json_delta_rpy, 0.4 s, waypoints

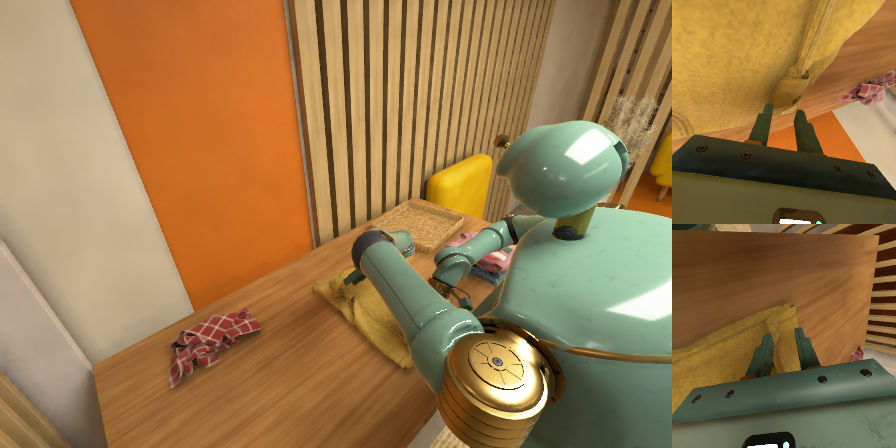R 346 15 813, 0 69 -72, 0 72 69, 30. L 613 -14 818, 55 44 -71, 0 85 53, 30. Base. Camera 37 504 1477, 67 -55 -50, -66 -75 -6

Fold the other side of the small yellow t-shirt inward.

{"right": {"position": {"x": 31.3, "y": -107.0, "z": 61.8}, "rotation": {"roll": -26.7, "pitch": 0.0, "yaw": 0.3}, "grip": 0.32}, "left": {"position": {"x": -38.2, "y": 15.2, "z": 49.5}, "rotation": {"roll": -17.0, "pitch": 10.5, "yaw": 2.2}}, "base": {"forward": 0.0, "left": -0.1, "turn_left": 0.0}}
